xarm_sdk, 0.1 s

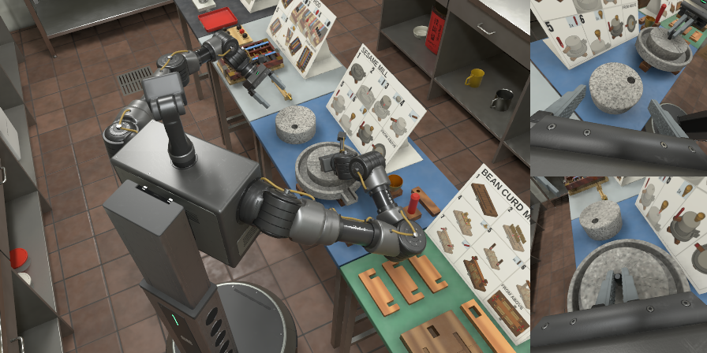R 517 -185 124, 54 54 -64, 71 -70 0, 13. L 685 138 148, 1 -79 -61, -100 -1 0, 110. Base. Camera -490 -655 1370, 51 38 -77, 52 -85 -8
right.set_servo_cartesian([516.9, -184.7, 124.1, 179.8, -50.1, 45.5])
right.set_gripper_position(98)
left.set_servo_cartesian([684.8, 137.7, 148.4, 180.0, -52.1, -89.5])
left.set_gripper_position(850)
base.move(0.0, 0.0, 0.0)

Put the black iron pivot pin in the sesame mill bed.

right.set_servo_cartesian([516.7, -183.9, 119.2, 179.8, -50.1, 45.6])
right.set_gripper_position(0)
base.move(-0.1, 0.0, 0.0)
